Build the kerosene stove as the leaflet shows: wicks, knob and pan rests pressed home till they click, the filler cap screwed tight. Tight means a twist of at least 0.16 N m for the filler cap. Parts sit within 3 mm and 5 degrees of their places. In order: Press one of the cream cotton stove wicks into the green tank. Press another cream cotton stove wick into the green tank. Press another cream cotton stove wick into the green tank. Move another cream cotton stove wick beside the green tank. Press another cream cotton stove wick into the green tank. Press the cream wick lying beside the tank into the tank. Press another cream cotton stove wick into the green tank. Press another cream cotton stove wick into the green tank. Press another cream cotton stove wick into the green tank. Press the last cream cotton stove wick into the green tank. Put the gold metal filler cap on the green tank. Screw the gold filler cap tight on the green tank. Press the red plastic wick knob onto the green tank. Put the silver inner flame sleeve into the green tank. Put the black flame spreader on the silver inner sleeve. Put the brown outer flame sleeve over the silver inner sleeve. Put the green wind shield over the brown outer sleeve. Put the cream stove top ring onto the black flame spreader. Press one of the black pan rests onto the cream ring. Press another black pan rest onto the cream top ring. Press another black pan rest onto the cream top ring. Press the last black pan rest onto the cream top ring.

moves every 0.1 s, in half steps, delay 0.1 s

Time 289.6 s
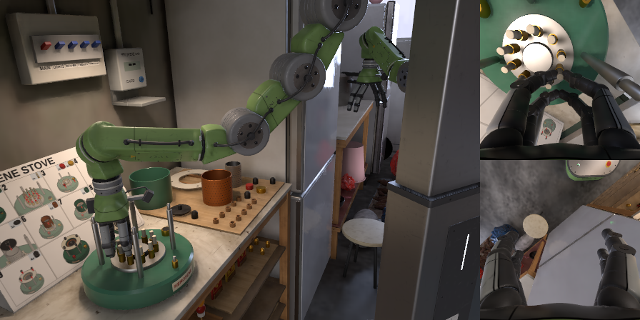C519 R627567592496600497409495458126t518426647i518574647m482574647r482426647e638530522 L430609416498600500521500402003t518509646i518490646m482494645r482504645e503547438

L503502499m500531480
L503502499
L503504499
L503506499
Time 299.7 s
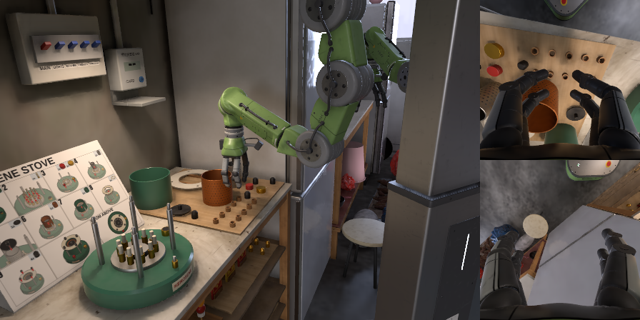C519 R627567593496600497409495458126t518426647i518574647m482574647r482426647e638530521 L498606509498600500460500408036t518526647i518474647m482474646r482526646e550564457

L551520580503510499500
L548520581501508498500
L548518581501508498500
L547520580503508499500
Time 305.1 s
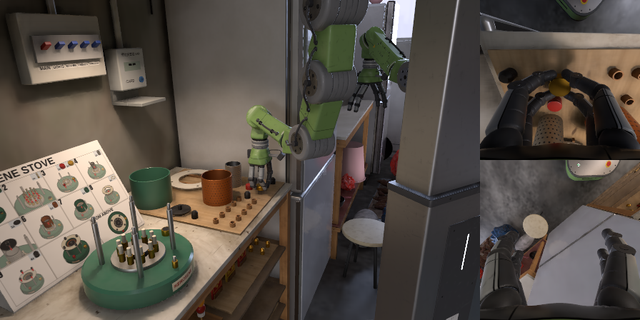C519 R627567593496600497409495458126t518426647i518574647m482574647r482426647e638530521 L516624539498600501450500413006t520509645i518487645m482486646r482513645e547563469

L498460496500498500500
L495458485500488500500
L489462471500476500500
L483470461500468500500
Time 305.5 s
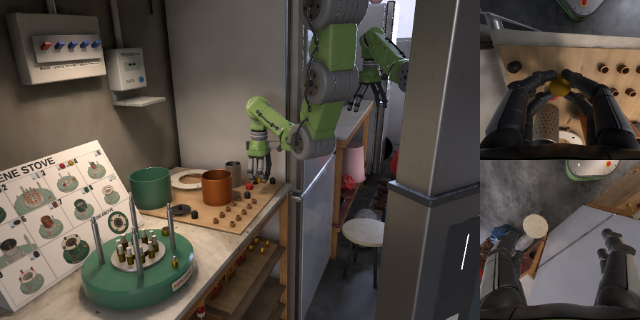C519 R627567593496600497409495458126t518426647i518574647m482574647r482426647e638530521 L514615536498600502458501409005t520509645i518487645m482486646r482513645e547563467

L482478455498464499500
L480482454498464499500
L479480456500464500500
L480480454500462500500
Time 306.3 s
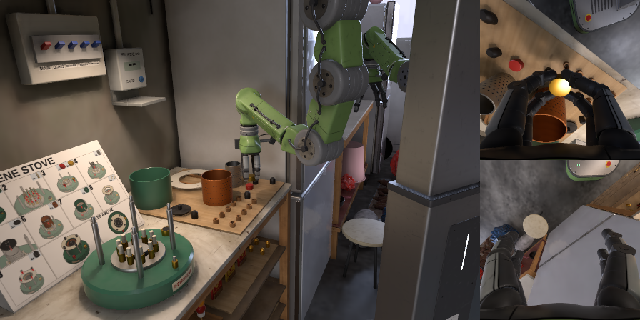C519 R627567593496600497409495458126t518426647i518574647m482574647r482426647e638530521 L505607518498600500512501401005t520508645i518487645m482486646r482513645e550564458

L468494456500462500500
L467496458499462502500
L467496458499464502500
L468496456498464499500
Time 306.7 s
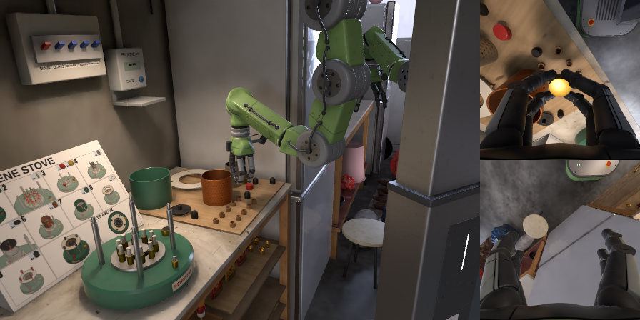C519 R627567593496600497409495458126t518426647i518574647m482574647r482426647e638530521 L498606509498600500539501408005t520508645i518487645m482486646r482513645e550564456

L468494456498464499500
L467494458499464502500
L468496456499462502500
L466496455500462500500
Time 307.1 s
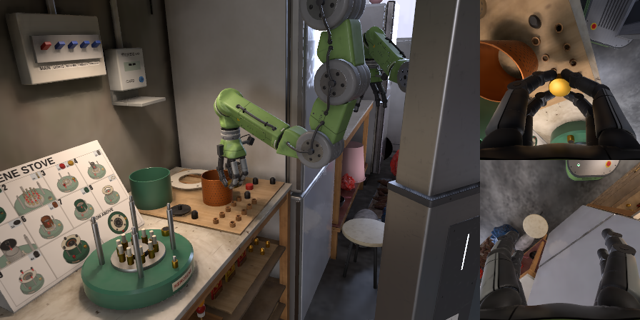C519 R627567593496600497409495458126t518426647i518574647m482574647r482426647e638530521 L491605501498600499560501420005t520508645i518488645m482486646r482513645e550564456

L466494455500464500500
L466494455499464502500
L468496456499462502500
L469496457499462502500
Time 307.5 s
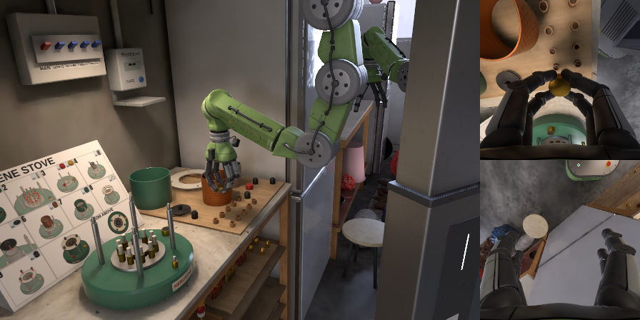C519 R627567593496600497409495458126t518426647i518574647m482574647r482426647e638530521 L482604491498600499582501443005t520508645i518488645m482486646r482513645e548564456

L469496457498464499500
L467494458498464499500
L465494457499464502500
L465496457499464502500
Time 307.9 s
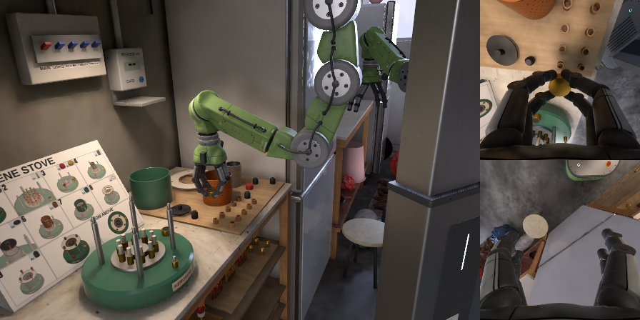C519 R627567593496600497409495458126t518426647i518574647m482574647r482426647e638530521 L476604483499600498593500464005t520508645i518488645m482486646r482513645e545563457

L464496459500462500500
L461496459500462500500
L461496459499464502500
L463496460499464502500
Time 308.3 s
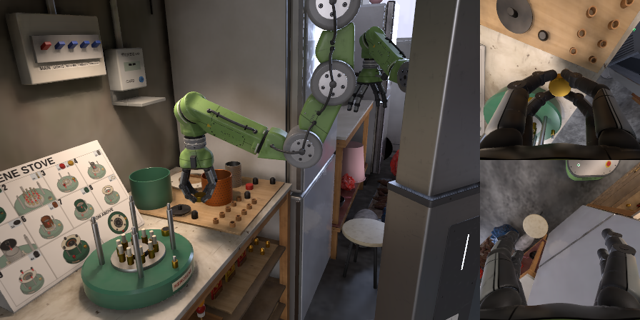C519 R627567592496600497409495458126t518426647i518574647m482574647r482426647e638530521 L466603473500600498600500494005t520508645i518488645m482486646r482513645e538563457

L461496459499462502500
L461496459499464502500
L461496459500464500500
L461496459500464500500
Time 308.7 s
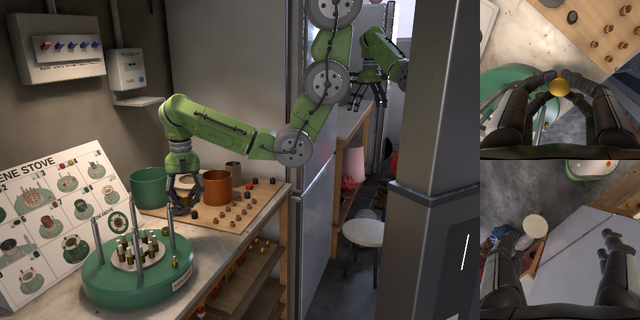C519 R627567592496600497409495458126t518426647i518574647m482574647r482426647e638530521 L457603465500600498598500522005t520508645i518488645m482486646r482513645e531561456

L461498459499464502500
L463502460499468502500
L468504463500472500500
L478506469500480500500
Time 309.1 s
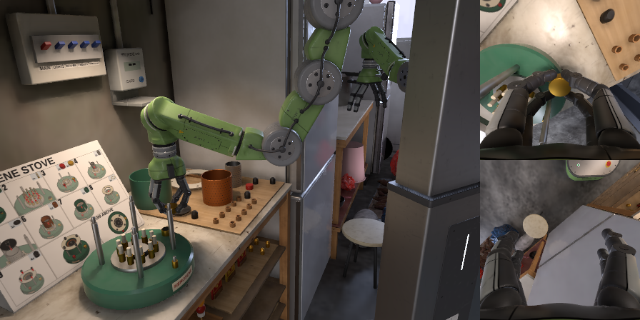C519 R627567592496600497409495458126t518426647i518574647m482574647r482426647e638530521 L449603457501600498590500543005t520508645i518488645m482486646r482513645e525560454

L485506478499488502500
L493502489499494502500
hold
hold
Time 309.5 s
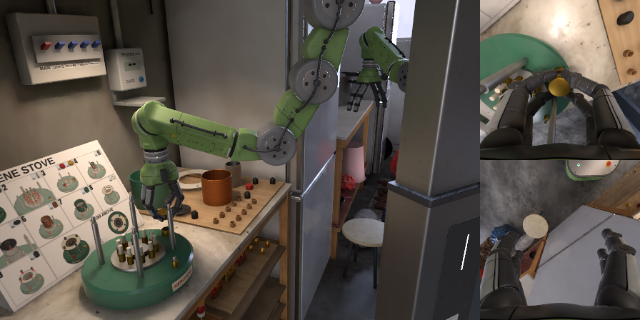C519 R627567592496600497409495458126t518426647i518574647m482574647r482426647e638530521 L446605453501600498586500550004t520508645i518488645m482486646r482513645e522559453

hold
hold
hold
L505498499
hold
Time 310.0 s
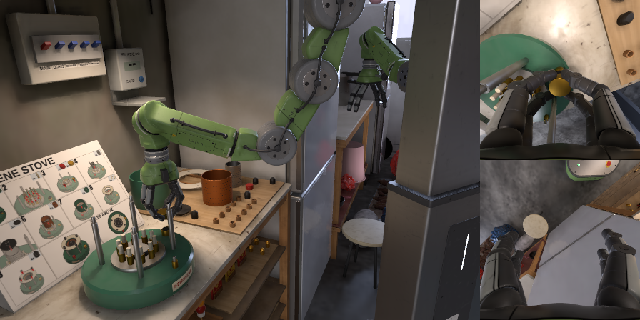C519 R627567592496600497409495458126t518426647i518574647m482574647r482426647e638530521 L446605454501600498587500550004t520508645i518488645m482486646r482513645e522559453

L503498499
hold
hold
L501506498
L501514498
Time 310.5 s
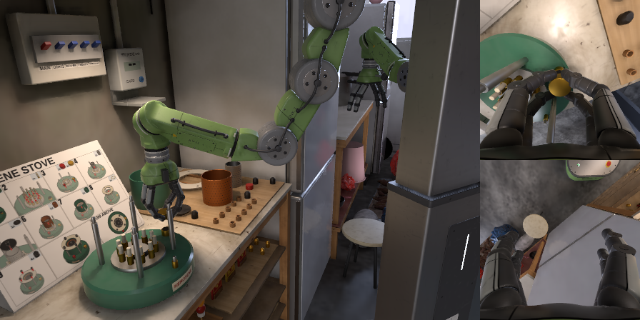C519 R627567592496600497409495458126t518426647i518574647m482574647r482426647e638530521 L446605454501600498587500550004t520508645i518488645m482486646r482513645e522559453

L501520498
L500524500
L503524499
L503520499
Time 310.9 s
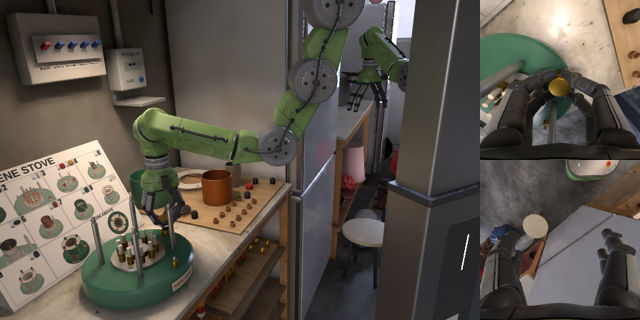C519 R627567592496600497409495458126t518426647i518574647m482574647r482426647e638530521 L446610454501600498587500550004t520508645i518488645m482486646r482513645e522560453

L503514499
L503506499
hold
hold
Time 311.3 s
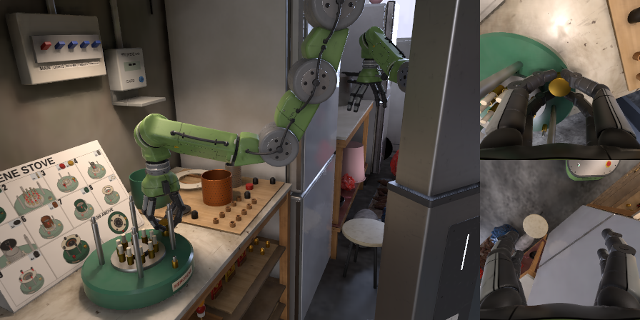C519 R627567592496600497409495458126t518426647i518574647m482574647r482426647e638530521 L446613454501600498587500550004t520508645i518488645m482486646r482513645e523560453

L501498498
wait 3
L503502499
L503506499
hold
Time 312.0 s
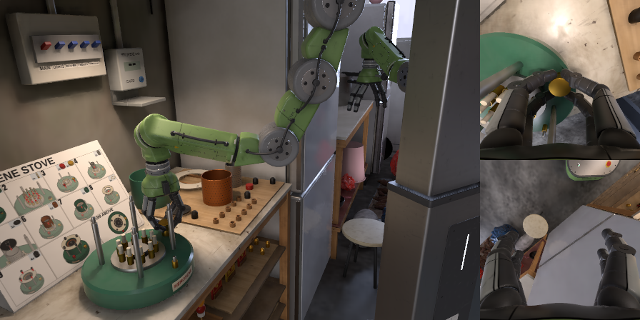C519 R627567592496600497409495458126t518426647i518574647m482574647r482426647e638530521 L446613454501600498587500550004t520508645i518488645m482486646r482513645e523560453

hold
hold
L503502499
hold
L503502499
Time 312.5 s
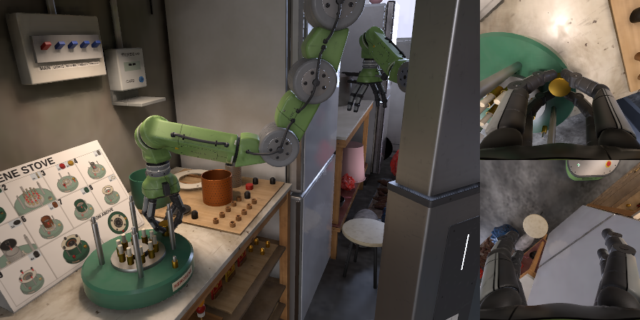C519 R627567592496600497409495458126t518426647i518574647m482574647r482426647e638530521 L446614453501600498587500550004t520508645i518488645m482486646r482513645e523560453

hold
hold
hold
L502500501
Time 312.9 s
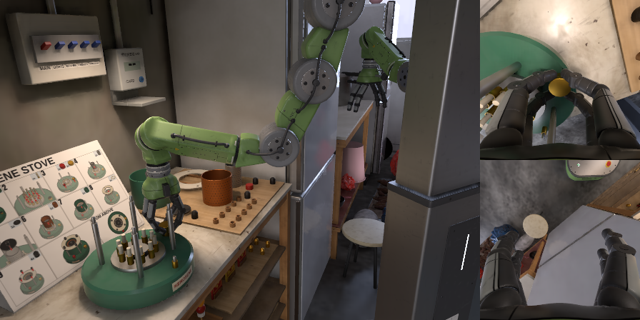C519 R627567592496600497409495458126t518426647i518574647m482574647r482426647e638530521 L446614453501600498587500550004t520508645i518488645m482486646r482513645e523560453

L502502501
L502502501
hold
hold
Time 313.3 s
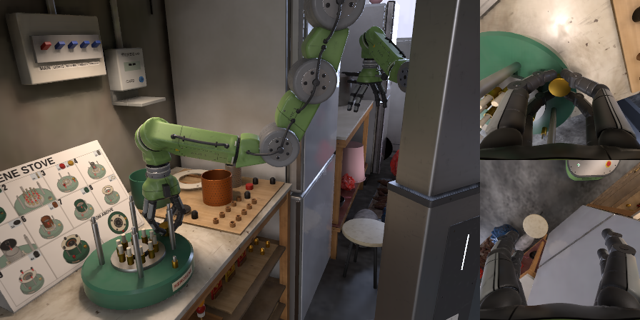C519 R627567592496600497409495458126t518426647i518574647m482574647r482426647e638530521 L446615453501600498587500550004t520508645i518488645m482486646r482513645e523560453

hold
L503500499
L503500499
hold
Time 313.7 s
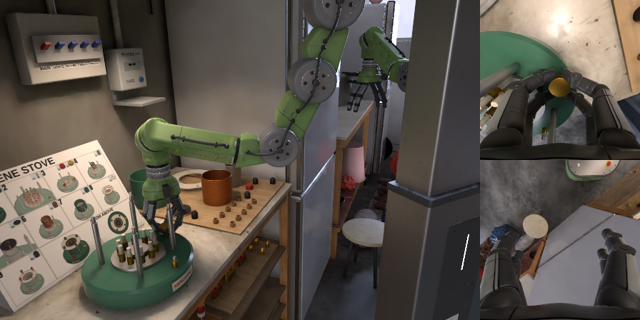C519 R627567592496600497409495458126t518426647i518574647m482574647r482426647e638530522 L446615453501600498587500550004t521508645i518488645m482486646r482513645e523560453

L503500499
hold
hold
L503502499
L503504499
hold
L503504499
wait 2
L503504499500514500500
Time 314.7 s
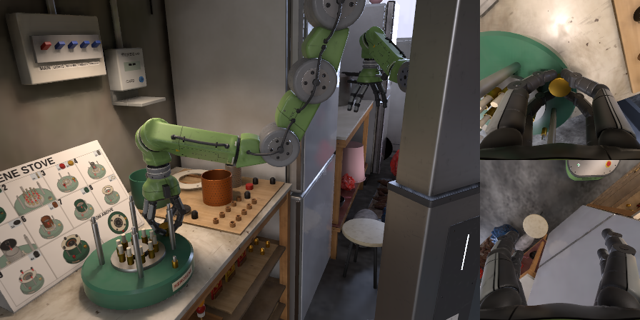C519 R627567592496600497409495458126t518426647i518574647m482574647r482426647e638530521 L446615453501600498587501550004t521508645i518488645m482487645r482513645e523560453

L503504499500530500500
L503504499502538501500
L503504499503538499500
L503504499501538498500
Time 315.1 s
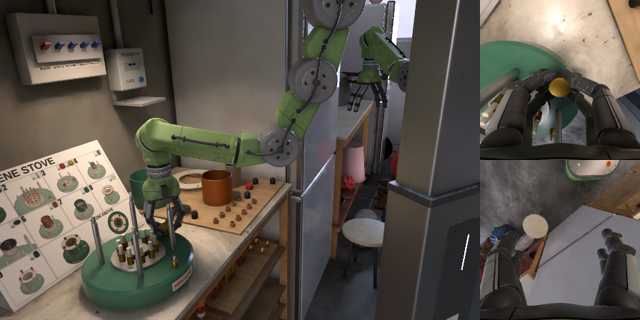C519 R627567593496600497409495458126t518426647i518574647m482574647r482426647e638530521 L446615453500600498595501531004t521508645i518488645m482487645r482513645e523560453

L503504499500538500500
L504504498500538500500
L504504498502538501500
L503504499503538499500
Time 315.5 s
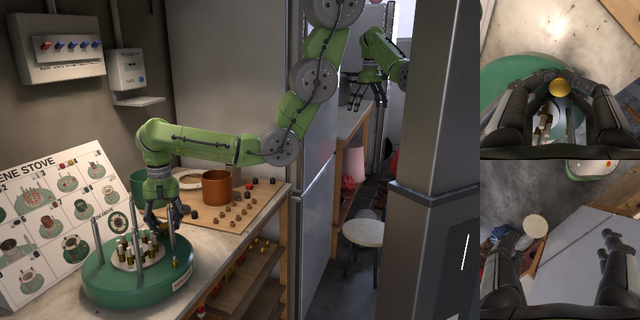C519 R627567593496600497409495458126t518426647i518574647m482574647r482426647e638530521 L447615453499600497600501503004t521508645i518488645m482487645r482513645e524560453

L503504499501538498500
L504504498500538500500
L504502498500536500500
L504502498501524498500
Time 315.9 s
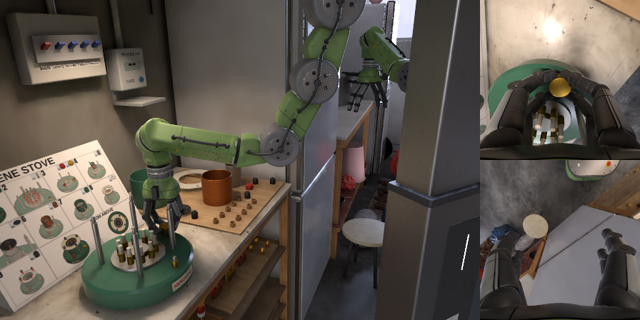C519 R627567592496600497409495458126t518426647i518574647m482574647r482426647e638530521 L447615453498600498597501476004t521508645i518488645m482487645r482513645e524560453

hold
hold
L504502498500514500500
L504502498500528500500
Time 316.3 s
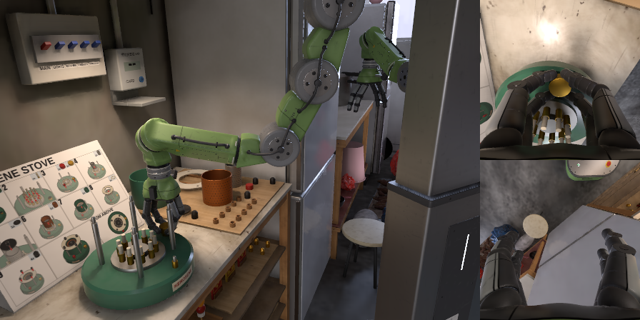C519 R627567592496600497409495458126t518426647i518574647m482574647r482426647e638530521 L447615453499600498595500469004t521508645i518488645m482487645r482513645e523560453

L504502498500532500500
L504502498501534498500
L504502498501534498500
L504502498501534498500
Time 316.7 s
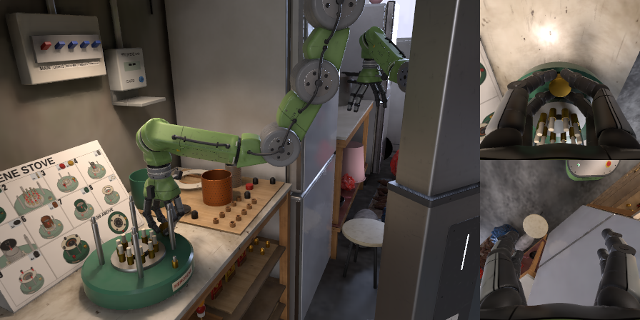C519 R627567593496600497409495458126t518426647i518574647m482574647r482426647e638530521 L447615453498600498584500446004t521508645i518488645m482487645r482513645e524560453

L504502498500534500500
L504502498500534500500
L504502498500534500500
L504502498501534498500
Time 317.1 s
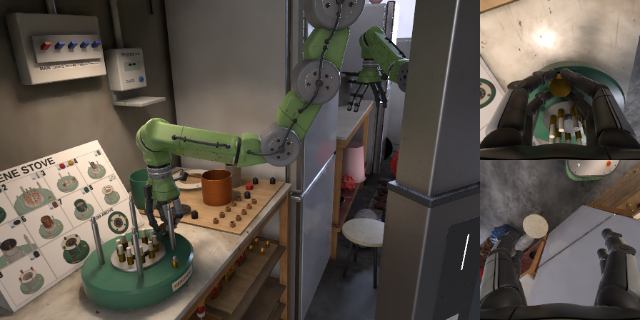C519 R627567593496600497409495458126t518426647i518574647m482574647r482426647e638530521 L447615453498600498569501427004t521507645i518488645m482487645r482513645e524560453

L504502498501534498500
L502502497501534498500
L502502497500534500500
L502502497500532500500
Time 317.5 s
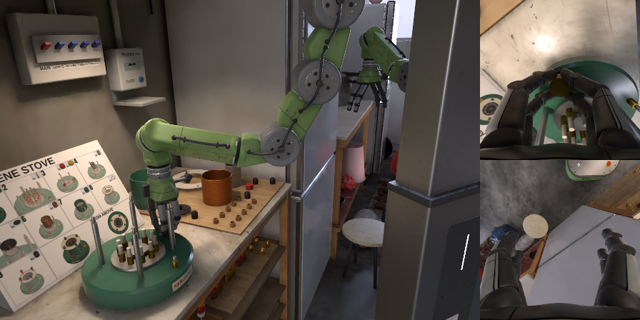C519 R627567592496600497409495458126t518426647i518574647m482574647r482426647e638530521 L447615453498600500548501413004t521507645i518488645m482487645r482513645e524560453

L502502497500520500500
hold
hold
L502502497501514498500
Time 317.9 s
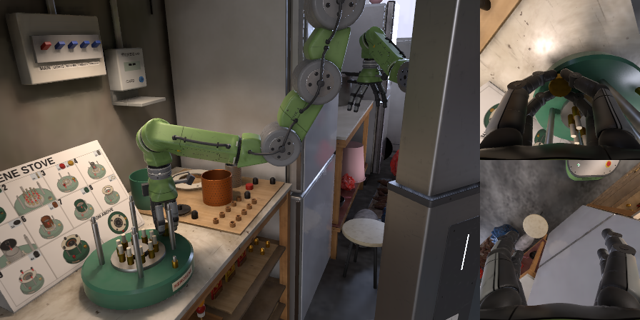C519 R627567593496600497409495458126t518426647i518574647m482574647r482426647e638530521 L447615453497600500538501407004t521507645i518488645m482487645r482513645e524560453

L502502497501528498500
L502502497498534499500
L502502497498536499500
L502502497500536500500
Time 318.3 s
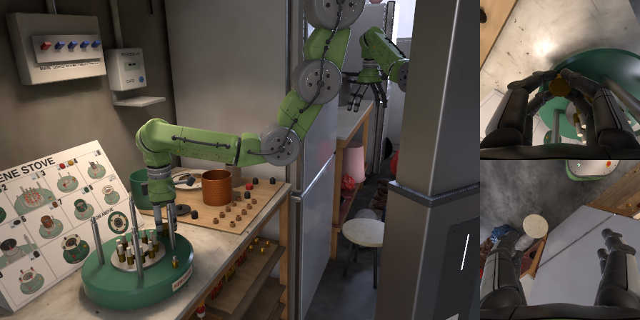C519 R627567593496600497409495458126t518426647i518574647m482574647r482426647e638530521 L448615453497600500519500402004t521507645i518488645m482487645r482513645e524559453

L502502497500536500500
L502502497500536500500
L502502497499536497500
L502502497499534497500
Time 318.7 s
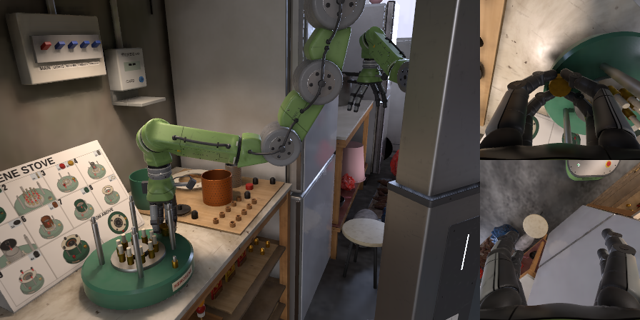C519 R627567593496600497409495458126t518426647i518574647m482574647r482426647e638530521 L448615452497600501493501400003t521507645i518488645m482487645r482513645e524559453

L502502497500534500500
L502502497500536500500
L502502497500536500500
L500502496498536499500
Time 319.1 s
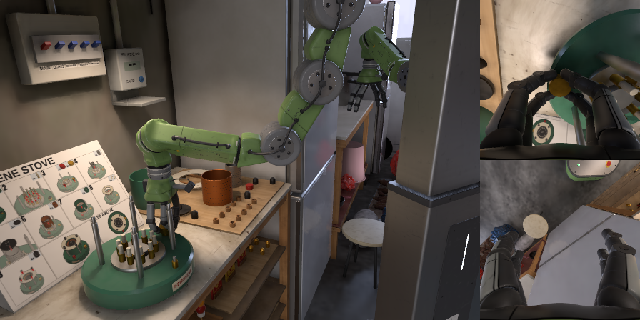C519 R627567593496600497409495458126t518426647i518574647m482574647r482426647e638530521 L448615452498600502468501405003t521507645i518488645m482487645r482513645e524559453

L500502496498534499500
L500502496500520500500
L500502496500508500500
hold
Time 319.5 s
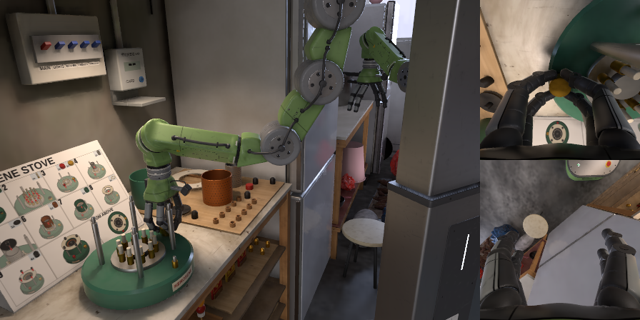C519 R627567593496600497409495458126t518426647i518574647m482574647r482426647e638530521 L447616452498600502451501413003t521507645i518488645m482487645r482513645e524559453

L500502496498500499500
Lt499489495i500519492r500480491
Lt499495497i500512495m500514494r500487494
L500500496t498508501i500498500m500500499r500501499
Lt497517502i500489501m500490501r500511501
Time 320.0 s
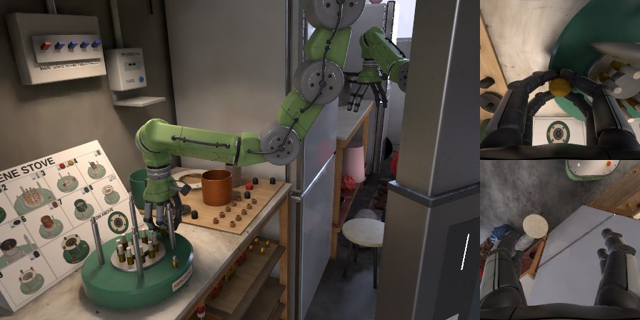C519 R627567593496600497409495458126t518426647i518574647m482574647r482426647e638530521 L447615452498600502450501413005t521508645i518487645m482486645r482513645e524559453

Lt498517501i500487501m500488501r500512501
L501500498t499513501i500487501m500489501r500512501
L499500502500496500500t500504501i500495501m500495501r500505501
L501500503500482500500t500500501m500499500r500501500
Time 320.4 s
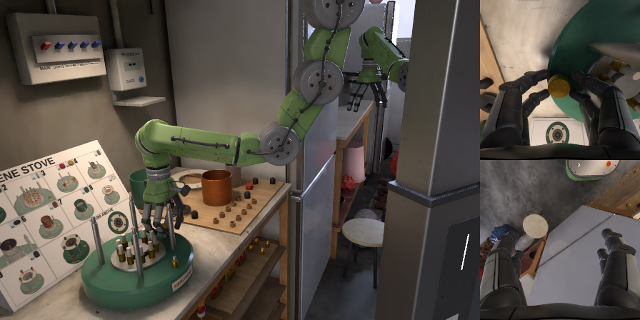C519 R627567592496600497409495458126t518426647i518574647m482574647r482426647e638530521 L447616452499600501451501413037t519527647i518474646m482474647r482526646e523559453

L502498501500464500500t500498500i500501500r500499500
L503498499500440500500m500501500
L501498498499422502500i500501500r500499500
L501498498499416502500
